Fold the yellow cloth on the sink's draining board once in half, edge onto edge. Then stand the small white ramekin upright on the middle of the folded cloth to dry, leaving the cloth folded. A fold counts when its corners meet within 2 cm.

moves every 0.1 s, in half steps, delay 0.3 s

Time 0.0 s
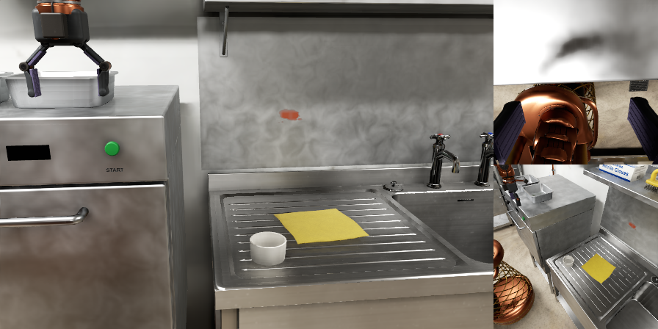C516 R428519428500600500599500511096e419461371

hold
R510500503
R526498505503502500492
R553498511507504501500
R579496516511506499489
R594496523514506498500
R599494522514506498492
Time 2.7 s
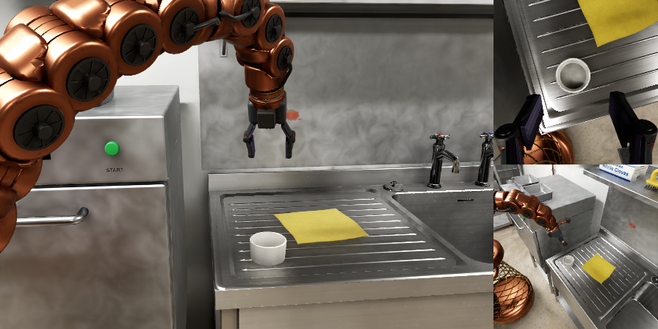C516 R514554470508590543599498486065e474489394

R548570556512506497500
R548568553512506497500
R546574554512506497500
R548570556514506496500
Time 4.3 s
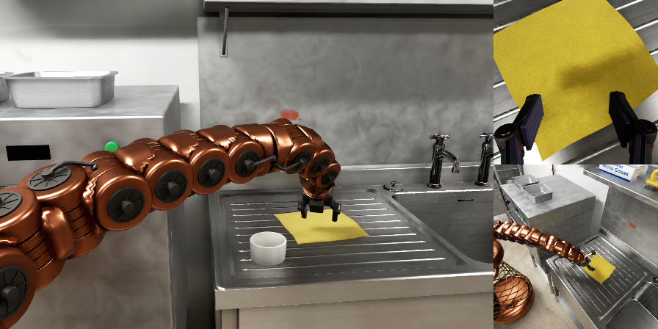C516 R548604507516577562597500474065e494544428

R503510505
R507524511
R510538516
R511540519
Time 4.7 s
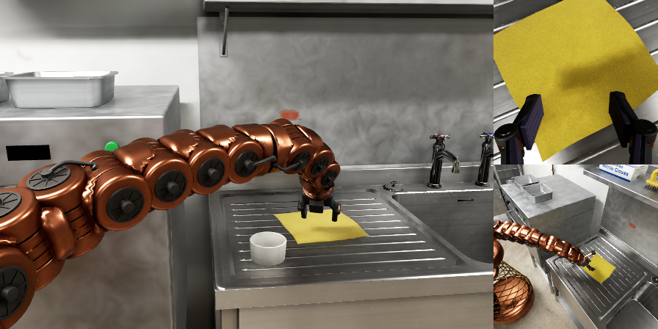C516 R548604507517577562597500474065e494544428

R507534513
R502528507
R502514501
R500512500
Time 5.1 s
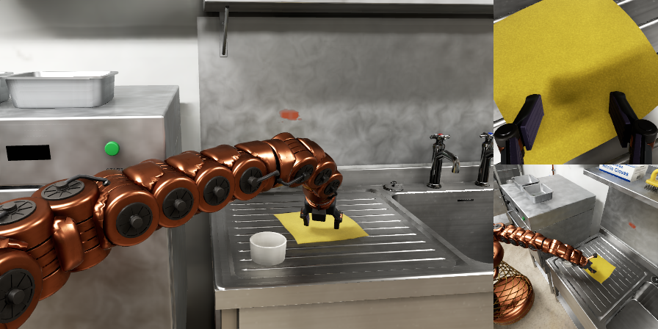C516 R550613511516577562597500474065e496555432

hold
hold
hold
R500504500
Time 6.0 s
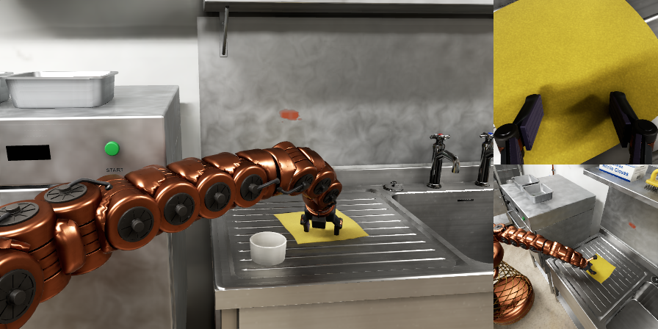C516 R550615511517576562597500474065e496556432

R499508502
hold
hold
hold
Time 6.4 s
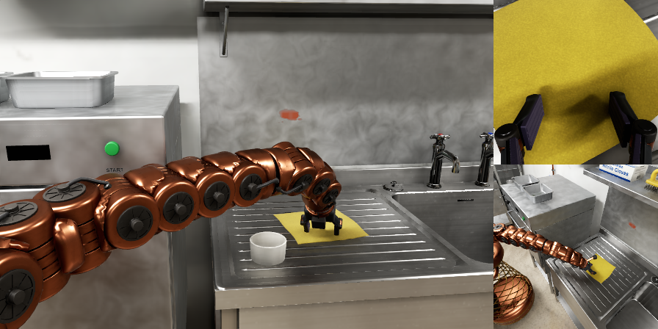C516 R550615511518576562597499474065e496556432

R500506487498502503500
R502506471493504505500
R504506452488506506500
R507506442485508506497
R508506435485510506496
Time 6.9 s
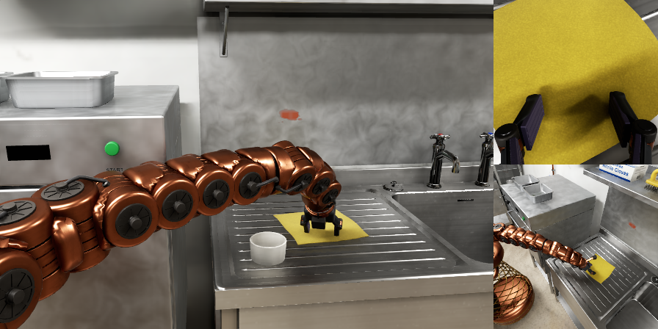C516 R550615508518578561596499473064e495554431

R508506432484510508490
R509508433484510508505
R509508433484510508507
R508508445487508507500
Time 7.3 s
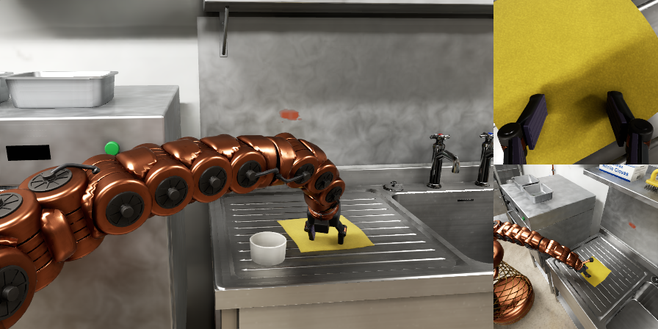C516 R551615497519583553595499468059e495548427

R504504460491504505500
R500492477492498504497
R497478490494492501500
R492476497494480498500
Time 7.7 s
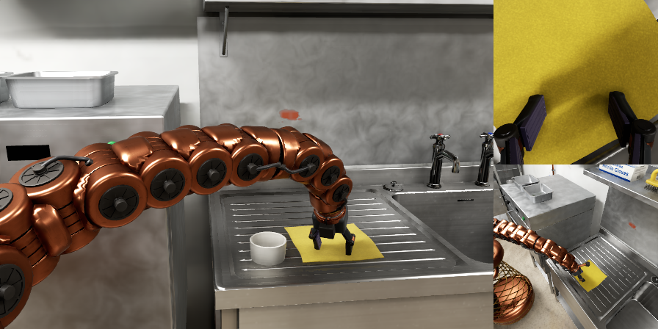C516 R553616484518588544593500462064e496542421

R487484494492470497500
R482494494491466495500
R482494494491464495497
R482496494492464497500
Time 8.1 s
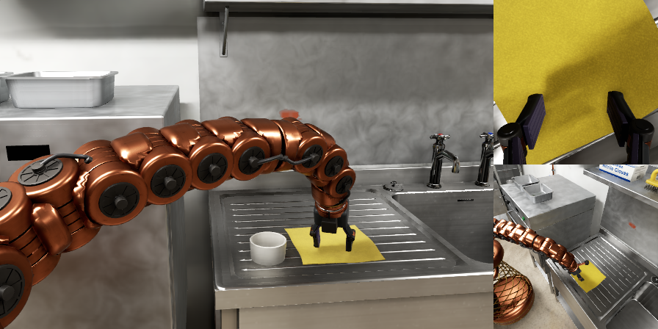C516 R552612482515590542596497472062e497539421

R485498493492464497500
R482496494491464495500
R485496493491466495497
R483496492492466497500
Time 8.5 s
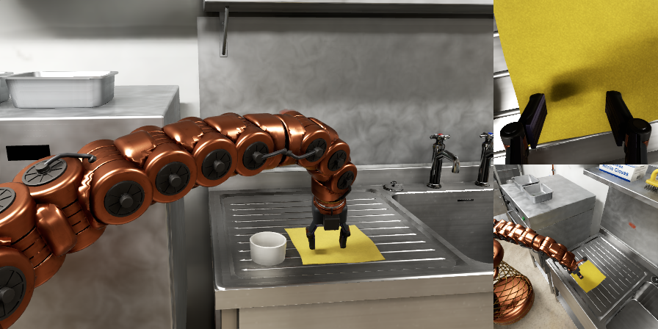C516 R548611481507592539600493498059e498538420

R482496494492464497500
R484494495491464495500
R485496493491464495496
R482496494492464497500
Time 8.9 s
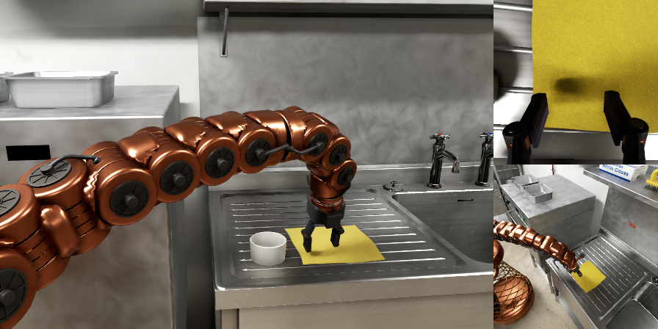C516 R544610479501594534596490525056e499537421

R485494493492464497500
R485496493491466495500
R482498494491466495497
R482496494492464497500
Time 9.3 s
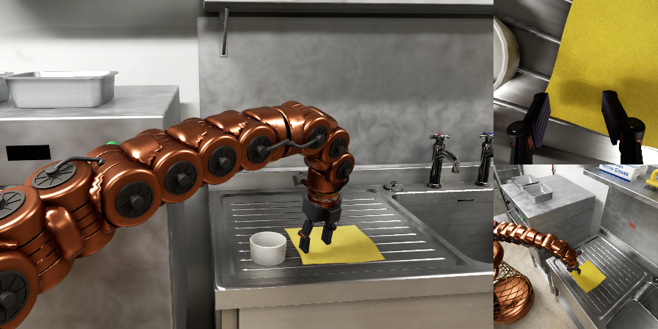C516 R541609478496596528586489550052e499536422

R486496492492466497500
R489496494494474498500
R491496498497482498500
hold
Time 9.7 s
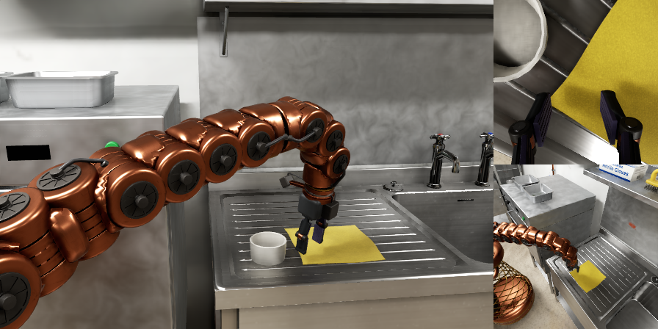C516 R537608476493598520567490574049e498536425

R498498499498498499500
R501500498
R500500500
R502502501
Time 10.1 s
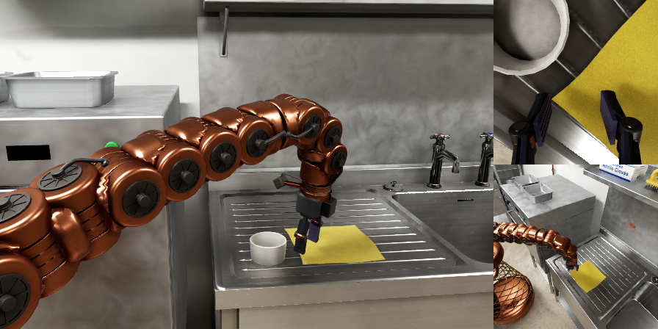C516 R536608476492598518561490579049e498535425

R501510506496504505500
R503522510491506508500e519560520
R500536510490506510500e528572520
R498536509494506508500e526568513
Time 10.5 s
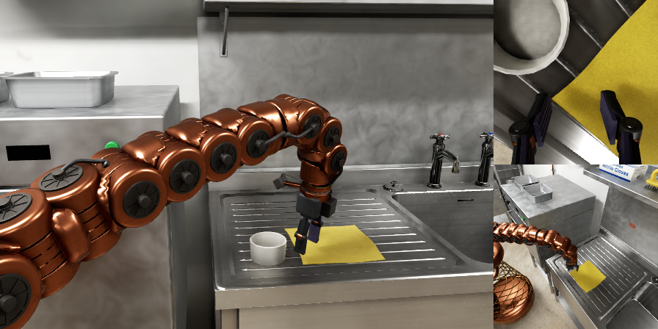C516 R536608476492598517561491579049e498536426

R498530506496504505500e518544504
R499520502498502503492e514516496
R498510499500500503500e509500492
R500504497505500504486e505498494
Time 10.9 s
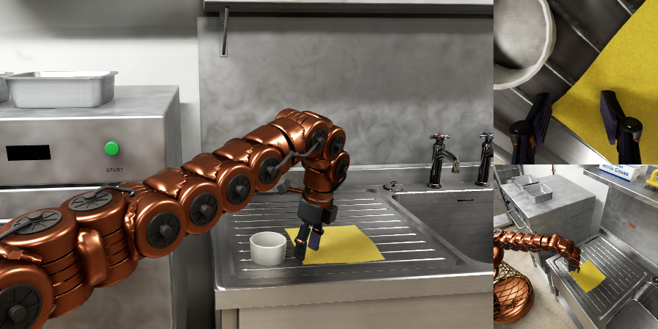C516 R536614478488599512565499576049e502549429

R500504497503500505500e508506493
R500504500503500505490e509510495
R500504500503500505500e512506491
R498504499502500504490e513504490
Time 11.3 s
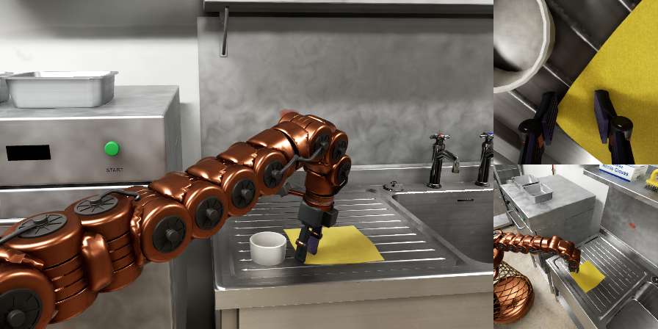C516 R536615478485598513565500576034e505551428

R500504500503500505500e509506489
R500506500503500505490e507508491
R500506500503500505500e509508489
R501506498505500504491e513504490
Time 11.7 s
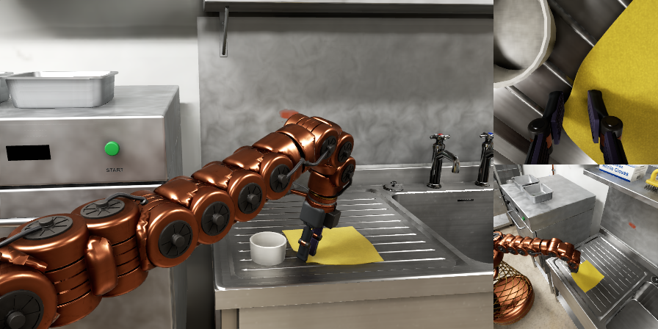C516 R536615478482597515565500576021e507552426

R500506500505500504500e512504491
R500506500502500504494e509512492
R500506500502500504500e510510497
R500508500503500505500
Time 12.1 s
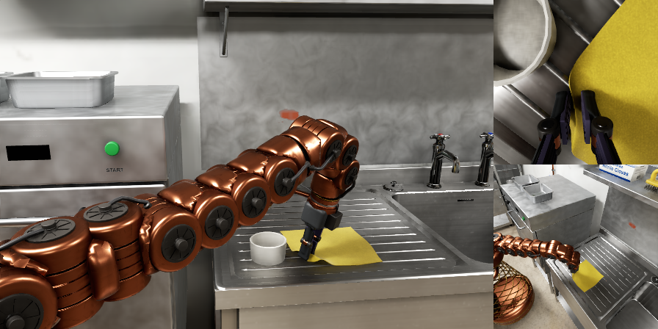C516 R536615477480596518565499576009e509553424

hold
R499506502
hold
hold
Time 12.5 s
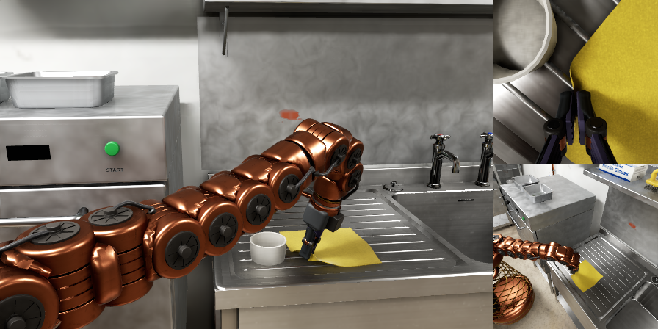C516 R536615477477595520565500576003e511555423

R506498502505500497500e487462500
R509488502511502493500e472430496
R510474503517504488500e470414486
R513462503520506485500e469416475
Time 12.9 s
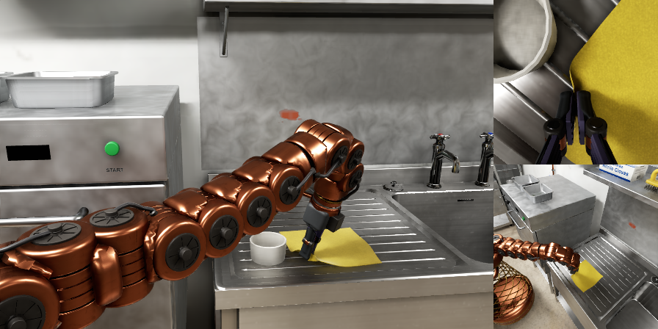C516 R537615478477595520565499576003e511555423

R518456504520512488500e476432469
R522458507518522494500e487454472
R529466508516530500500
R529472512512532504500
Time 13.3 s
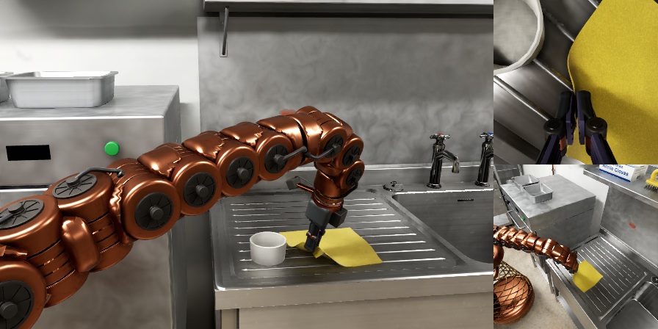C516 R540608478487593535568483571003e505537419

R531480512509532507500
R530486514511530509500
R531488512513530510500
R534490512514532511500
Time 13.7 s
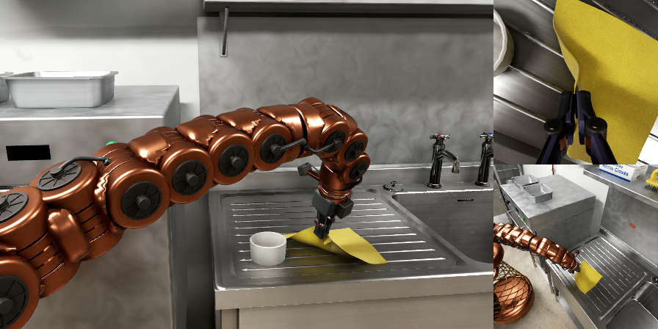C516 R546602480493589544581479555003e504534416

R534492514514532511500
R536494516515530510500
R538498517515530510500
R540502517515530510500
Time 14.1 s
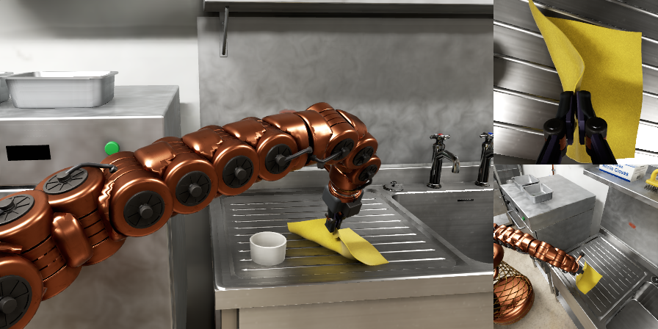C516 R553599483498584555594483530003e507539414

R546504519516528505500
R555502518518524499500
R547502514517518495500
R532504508512512494500
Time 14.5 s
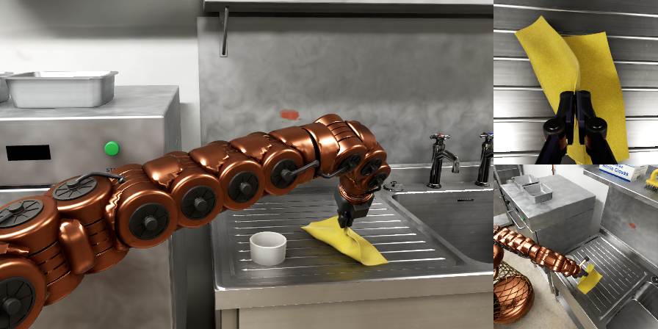C516 R562599487505578563599487508003e510546414

R516500505508506496500
hold
R502500501
hold
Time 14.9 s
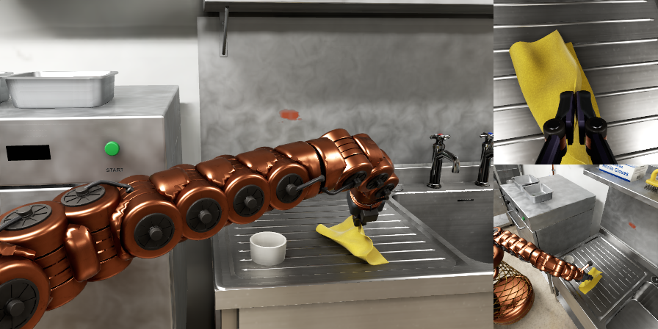C516 R570600490513571569599485498003e512550414

hold
R500500500501500498500
hold
R501504496498500499500
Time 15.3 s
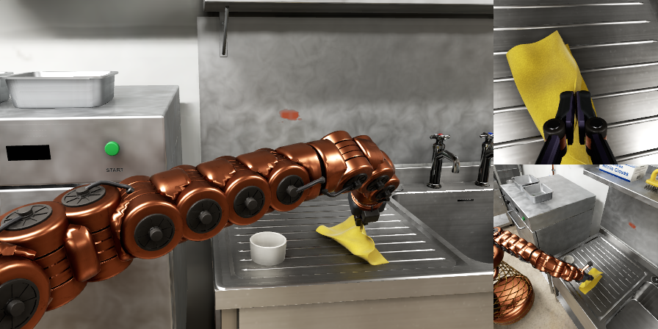C516 R570600490513571569599485497003e512550414

R501510488496500499500
R502520481492500501500
R501530473488500503500
R498534470486502504500
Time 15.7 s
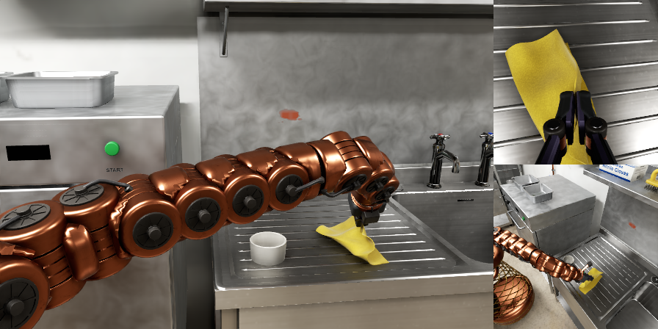C516 R570600489513571569599484498003e512550413

R497530472487504507500
R496524479488504509500
R497518485492504507500
R498508493496502505500
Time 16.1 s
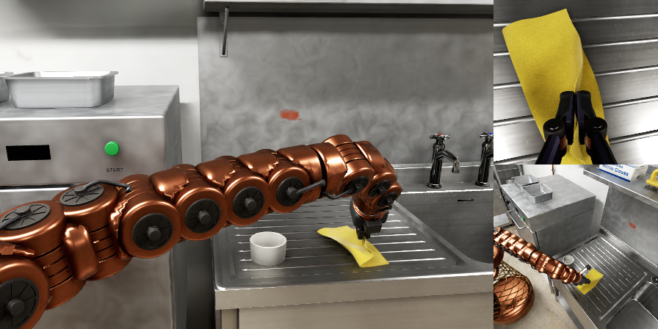C516 R570607483512578562599487498003e512551413

R500502497
hold
R497500500
hold
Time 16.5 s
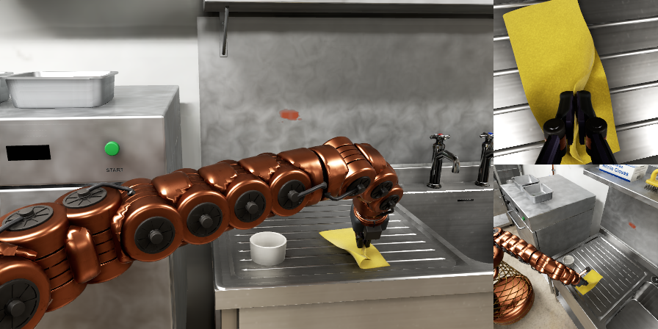C516 R570610481510581559599491496003e513552413

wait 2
R500500500500508503524
R502500497502518507500
R509502489504522508500
R518506481502524507500
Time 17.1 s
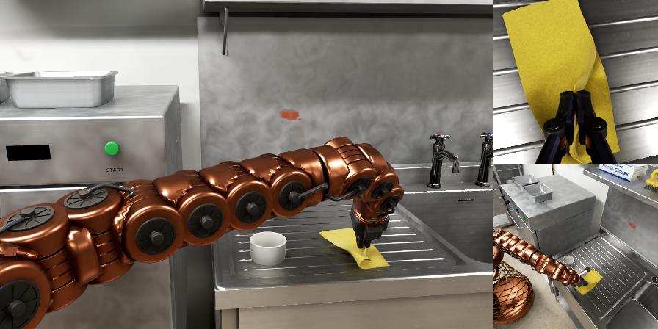C516 R570610481510581559600491496003e513552413

R520514478502524507500
R520512478502522507500
R527508475502514504500
R530504478500506503500
